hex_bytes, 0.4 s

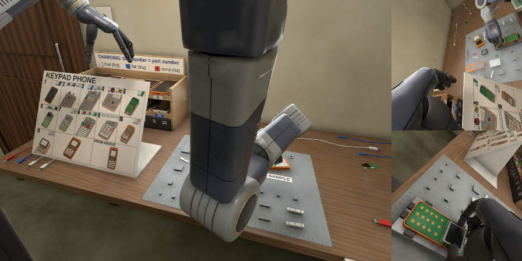R 114 449 489, 0 100 0, -95 0 32, 20, tips 17 22 107, 17 70 108, 6 45 64, -10 42 58, -22 41 52. L -253 142 675, 0 100 0, -99 0 -14, 96, tips 15 12 123, 21 -106 124, 4 -106 125, -13 -107 122, -28 -104 102. Base. Camera 1294, 0 49 87, 100 -1 0

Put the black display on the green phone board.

800800800800800800BB68017CA8047FE86680D800800800800800800800800800800800800800800800000800800800800800800800800800800800800800800800800800800
